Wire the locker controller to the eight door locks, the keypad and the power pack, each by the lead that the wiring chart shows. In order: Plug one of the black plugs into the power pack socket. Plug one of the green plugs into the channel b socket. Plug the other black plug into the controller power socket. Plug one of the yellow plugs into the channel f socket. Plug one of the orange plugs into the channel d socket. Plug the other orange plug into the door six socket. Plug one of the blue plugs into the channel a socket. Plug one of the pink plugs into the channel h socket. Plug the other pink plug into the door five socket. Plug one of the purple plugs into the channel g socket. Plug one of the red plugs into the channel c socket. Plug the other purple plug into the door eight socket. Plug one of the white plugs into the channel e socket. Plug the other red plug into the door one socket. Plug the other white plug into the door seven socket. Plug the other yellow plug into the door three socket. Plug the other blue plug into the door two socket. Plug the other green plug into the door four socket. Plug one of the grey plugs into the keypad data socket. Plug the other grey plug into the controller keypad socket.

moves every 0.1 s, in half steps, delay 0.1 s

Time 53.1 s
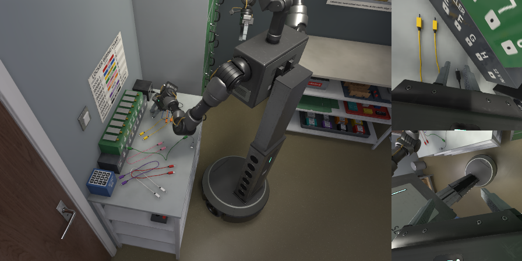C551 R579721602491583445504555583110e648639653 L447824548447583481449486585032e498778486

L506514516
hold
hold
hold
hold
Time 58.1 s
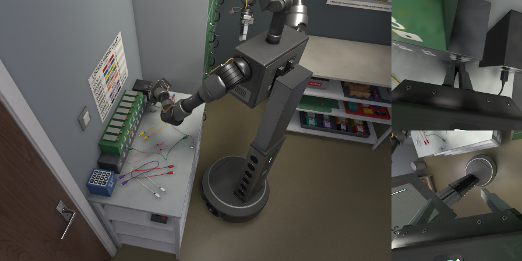C551 R579721602491583445504555583110e648639653 L437826569447584510518500598011e483766492

hold
hold
L508496498498500499514
L508496498498500499513
hold
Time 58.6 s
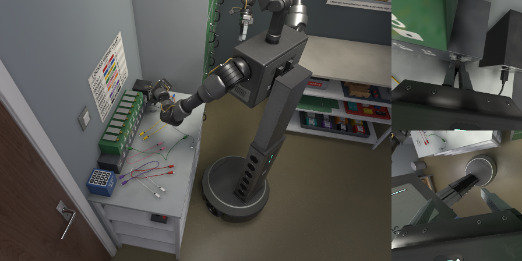C551 R579721602491583445504555583110e648639653 L437826569446584510518500598011e483766492

hold
hold
hold
hold
hold
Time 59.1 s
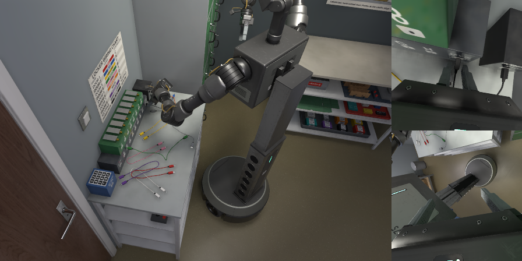C551 R579721602491583445504555583110e648639653 L438825569446584510518500598024e483767492

hold
hold
L500500500
Le489490502
Le474476507
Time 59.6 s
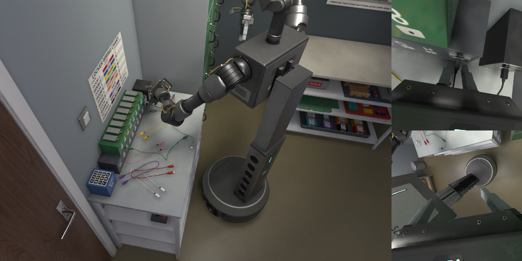C551 R579721602491583445504555583110e648639653 L438825569446584510518500598024e483767492

Le467466510
Le465462513
Le466460516
Le466458518
Le468456520
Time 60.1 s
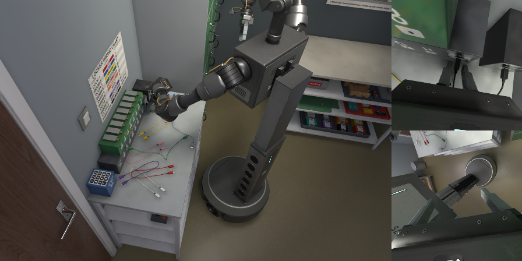C551 R579721602491583445504555583110e648639653 L438825569446584510518500598024e475758495

Le470456521
Le470454523
Le474454526
Le477458523
hold
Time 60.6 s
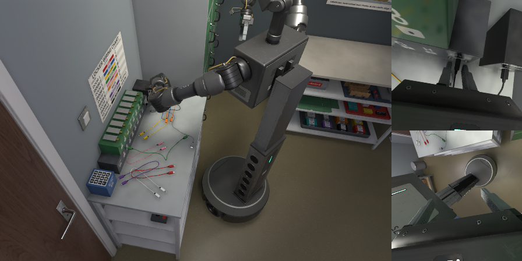C551 R579721602491583445504555583110e648639653 L438825569446584510518500598024e467746501

hold
hold
hold
L501498498
L507484497
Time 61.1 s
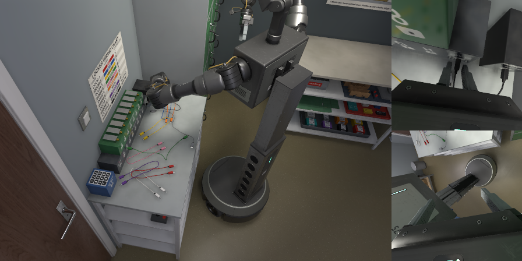C551 R579721601491583445504555583110e648639653 L438825569446584510518500598024e465743502

L510468492500498500500
L509464475503492499500e501504477
L509470451504486498507
L498488420504478498500
L486502397507472497500
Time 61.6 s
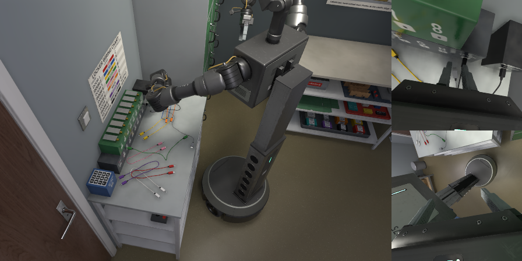C551 R579721602491583445504555583110e648639653 L440818561447584508511498599024e465743497

L482510385508466496500e509514410
L482512385508464496500e526532402
L481514384509464497500e536534399
L481514387508466498500e534520401
L487512400507470500500e529508416
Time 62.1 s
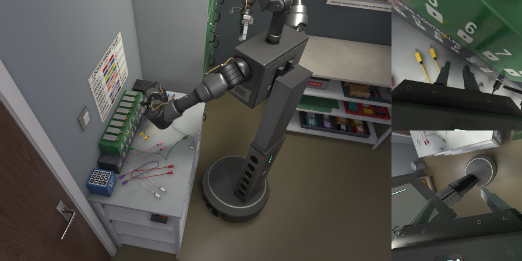C551 R579721602491583445504555583110e648639653 L435821531449586498479490597031e469748473

L492512418507476500500e525500433
L494516448504486501500e521504454
L494518472502494501500e520512473
L496512488500498500500
hold
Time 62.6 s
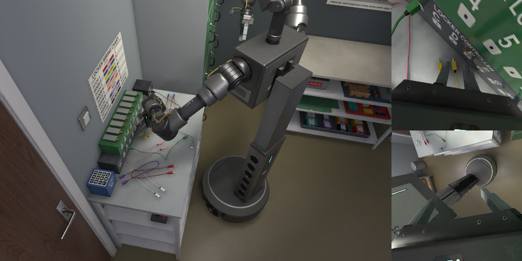C551 R579721601491583445504555583110e648639653 L433825515450586493464486592031e476750457

hold
hold
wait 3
L498516503498496506500e512518503
L497534505496494509500e523530505
L498544503496496507500e522528503
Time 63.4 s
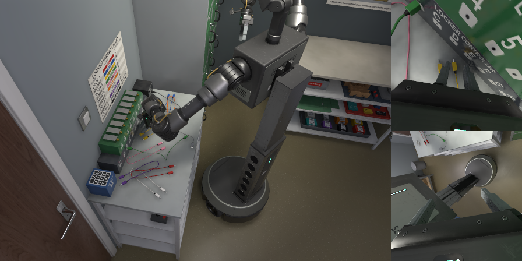C551 R579721602491583445504555583110e648639653 L433826515448585493463486592031e477752457

L498544503497498505500e516520501
L499532504e509514501
L502518501501500503469
L500508500
hold
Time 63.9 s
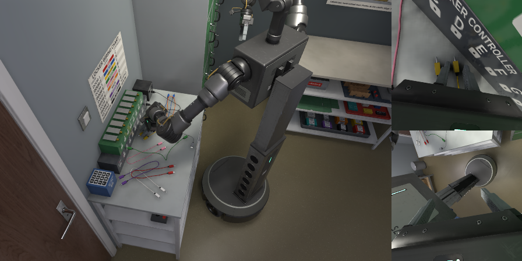C551 R579721602491583445504555583110e648639653 L432836516445583489462486591031e481757458

hold
hold
hold
L503496499
L509484497e511508491
